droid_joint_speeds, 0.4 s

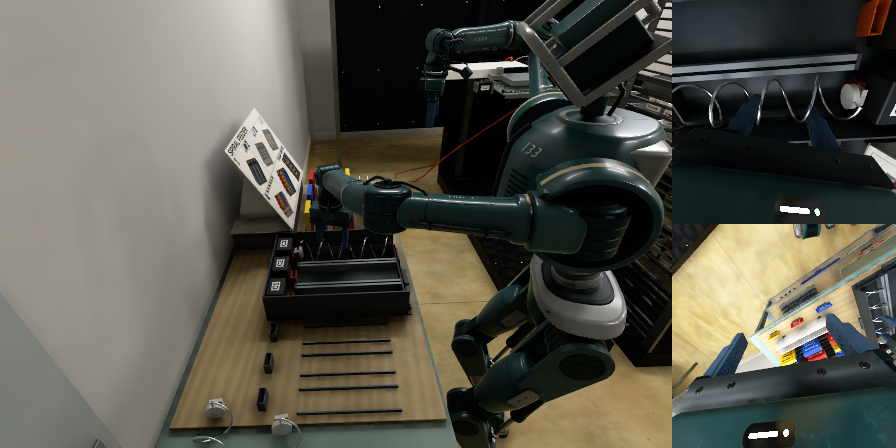R joints -4 125 22 114 -52 89 -148, 344 -335 345, 0 0 -100, 0 100 0, 110. L joints 88 4 -103 56 -85 78 145, 557 17 78, 0 2 -100, 100 5 0, 62. Torso joints 429. Base. Camera 250 776 678, 30 -78 -55, -94 -33 -5

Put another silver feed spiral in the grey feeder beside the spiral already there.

[0.00, 0.00, 0.00, 0.00, 0.00, 0.00, 0.00, 0.00, 0.01, 0.00, 0.00, 0.00, 0.00, 0.01, 0.00, 0.30, 0.000, 0.000, 0.000, 0.000]
